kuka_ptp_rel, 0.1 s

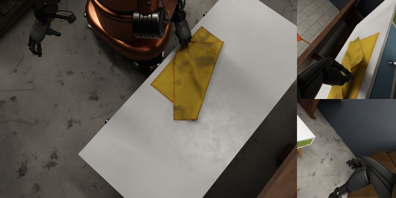R joints -52 70 -28 104 60 -14 -22, 488 82 715, 0 0 -100, 100 0 0, 81, tips 13 -10 103, 18 89 104, 3 90 105, -11 90 102. L joints 42 103 -30 122 18 -101 35, 97 389 495, 10 23 -97, -41 -88 -25, 0, tips 13 -35 105, 13 -46 106, 5 -38 53, -8 -36 47. Torso joints 14. Camera 595 685 1678, -18 -20 -96, -66 75 -3

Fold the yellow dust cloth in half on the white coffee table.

L: PTP_REL {A1 -0.41, A2 2.40, A3 -1.97, A4 -0.19, A5 -1.43, A6 -2.84, A7 -0.48}
